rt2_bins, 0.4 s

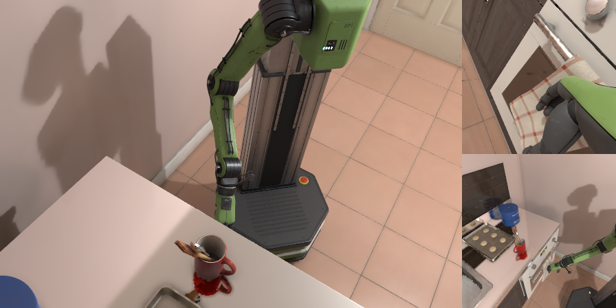R 337 -333 638, 1 -8 -100, 98 -21 3, 61, tips 15 9 124, 21 85 125, 4 85 125, -13 86 122. Camera 1118 -610 2000, -61 21 -76, 22 97 9

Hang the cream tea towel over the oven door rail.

0 105 147 157 135 126 132 70 128 128 128 128 128 128 128 128 128 128 128 128
